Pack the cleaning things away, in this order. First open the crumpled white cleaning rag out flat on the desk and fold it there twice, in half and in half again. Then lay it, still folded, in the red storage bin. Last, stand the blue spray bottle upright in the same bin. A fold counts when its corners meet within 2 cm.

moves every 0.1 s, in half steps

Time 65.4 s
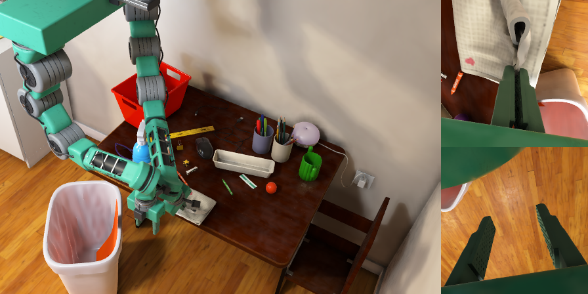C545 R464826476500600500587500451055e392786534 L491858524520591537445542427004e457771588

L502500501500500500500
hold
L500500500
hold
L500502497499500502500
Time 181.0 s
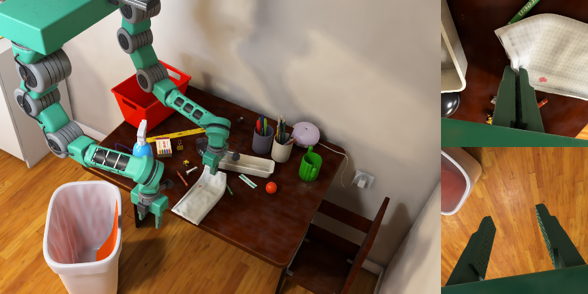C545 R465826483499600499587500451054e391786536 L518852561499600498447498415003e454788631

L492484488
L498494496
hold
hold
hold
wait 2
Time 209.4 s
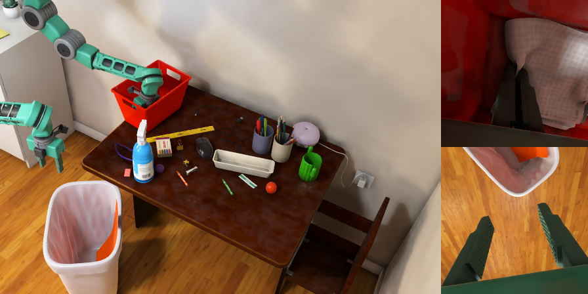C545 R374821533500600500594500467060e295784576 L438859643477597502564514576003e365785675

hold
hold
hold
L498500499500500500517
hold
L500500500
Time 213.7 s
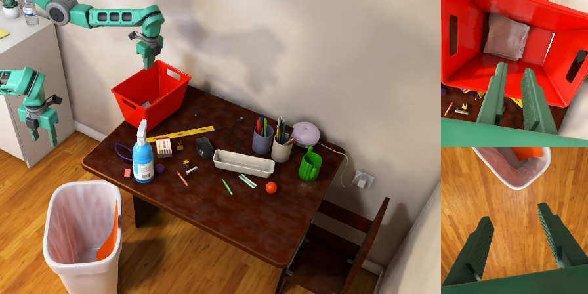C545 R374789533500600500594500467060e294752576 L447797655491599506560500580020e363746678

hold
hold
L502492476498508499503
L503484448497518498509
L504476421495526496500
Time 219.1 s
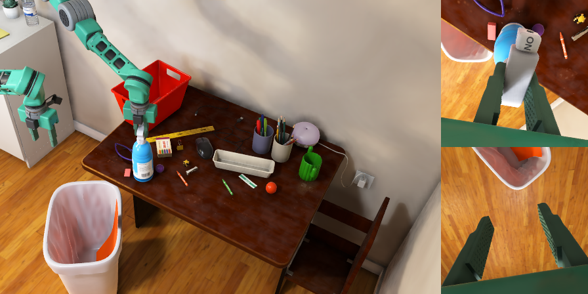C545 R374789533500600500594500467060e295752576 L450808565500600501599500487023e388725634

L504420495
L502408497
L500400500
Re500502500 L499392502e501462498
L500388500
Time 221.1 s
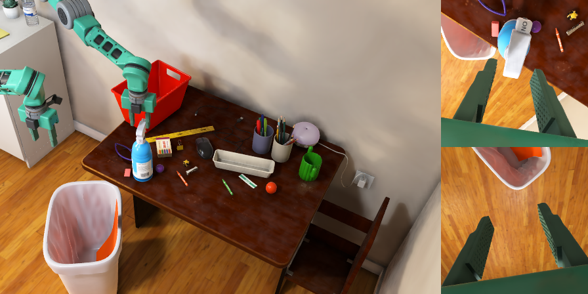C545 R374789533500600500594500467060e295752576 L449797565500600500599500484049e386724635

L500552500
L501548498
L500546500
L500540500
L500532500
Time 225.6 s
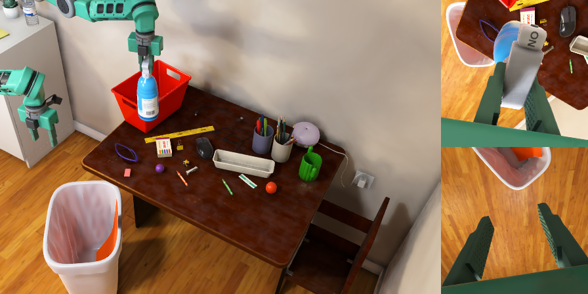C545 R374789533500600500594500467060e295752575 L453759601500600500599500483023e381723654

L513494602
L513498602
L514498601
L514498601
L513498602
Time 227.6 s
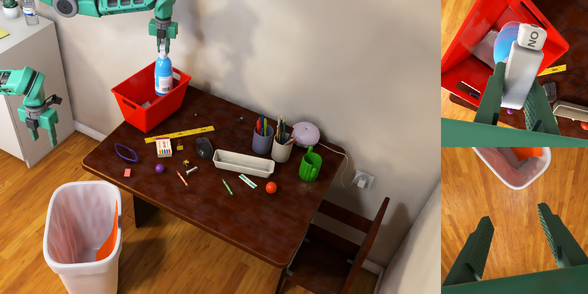C545 R374789533500600500594500467060e295752576 L462791672500600500599500483023e369739681

L501578498
L500566497
L501552498
L501536498
L500528500
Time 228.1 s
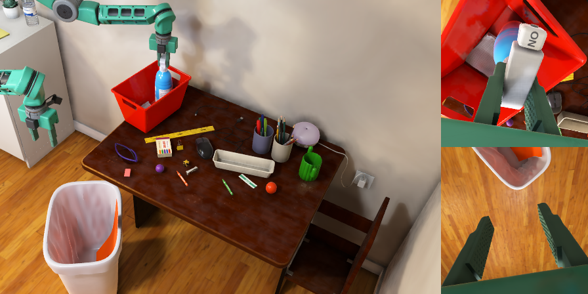C545 R374789533500600500594500467060e295752576 L462807672500600500599500483023e368744681

L500522500
L500522500
L503512500
hold
hold
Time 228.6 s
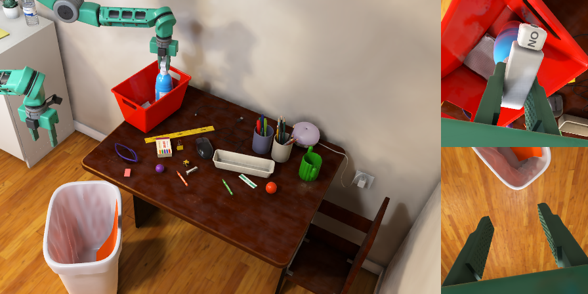C545 R374789533500600500594500467060e295752576 L462810672500600500599500483023e368745681

hold
L500498500500500500500
hold
hold
hold
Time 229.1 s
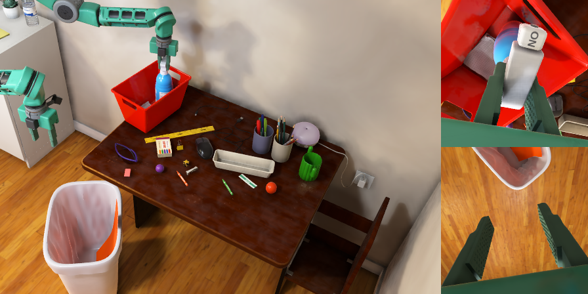C545 R374789533500600500594500467060e295752576 L462810672500600500599500483023e368745681

L500496500
hold
hold
hold
L503500500500500500532
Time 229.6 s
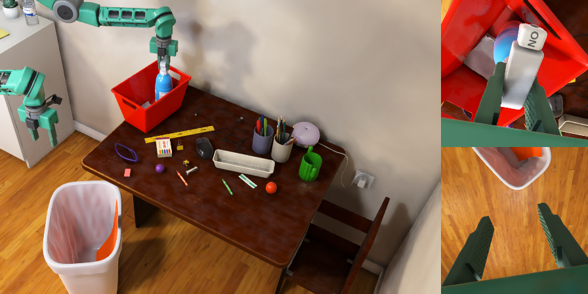C545 R374789533500600500594500467060e295752576 L462810672500600500599500483023e368745681

hold
L500500500
hold
hold
hold
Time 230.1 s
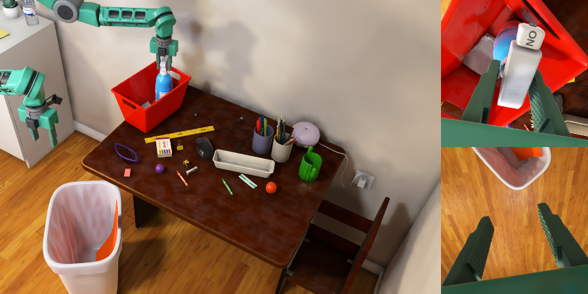C545 R374789533500600500594500467060e295752576 L462810672500600500599500483041e368745681

hold
hold
hold
hold
L500496500
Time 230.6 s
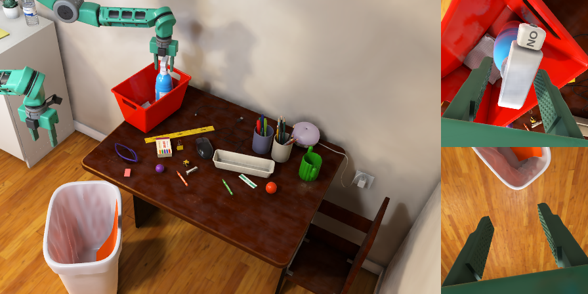C545 R374789533500600500594500467060e295752576 L462810672500600500599500483055e368745681

L499480502
L497462500
L497444500
L493434499
L476426498
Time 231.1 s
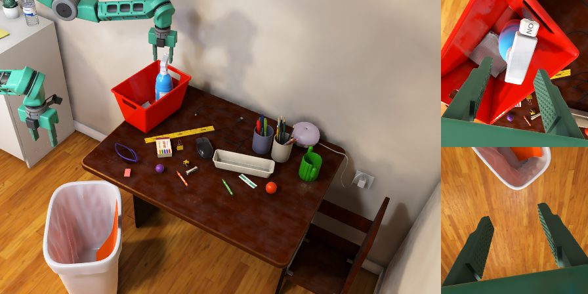C545 R375789533500600500594500467060e295752576 L461799672500600500599500483055e367743681

L456422498
L446428498
L446438498
L457454499
L472468500
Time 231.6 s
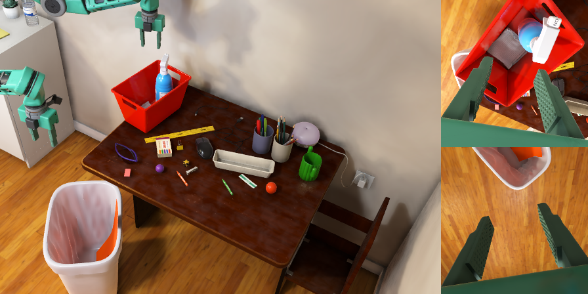C545 R374789533500600500594500467060e295752576 L448781671500600500599500483055e357739682

L487486500
L496496499
hold
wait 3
L497500500
hold
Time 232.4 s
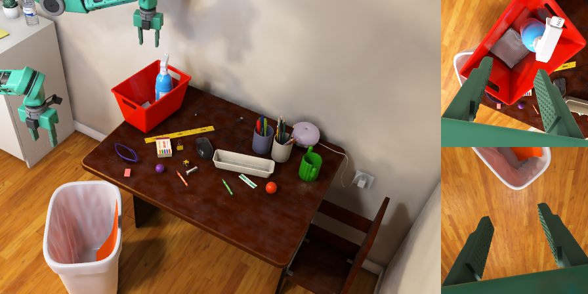C545 R374789533500600500594500467060e295752576 L447779671500600500599500483055e356739682

hold
hold
hold
hold
hold
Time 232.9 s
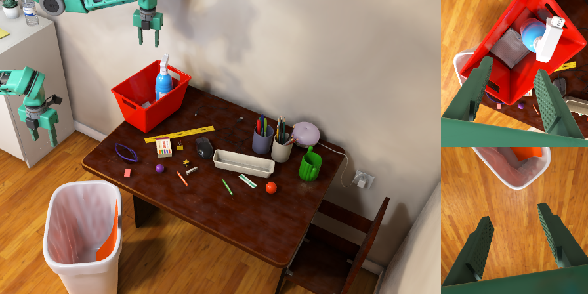C545 R374789533500600500594500467060e295752576 L447779671500600500599500483055e356739682

hold
hold
hold
hold
hold
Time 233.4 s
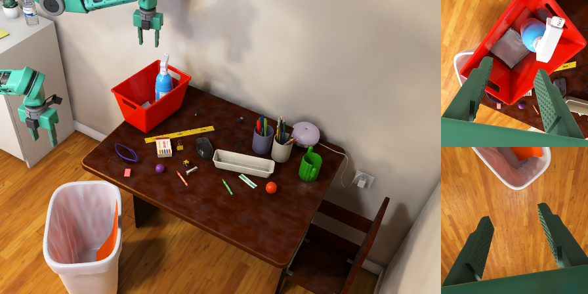C545 R374789533500600500594500467060e295752576 L447779671500600500599500483055e356739682

done
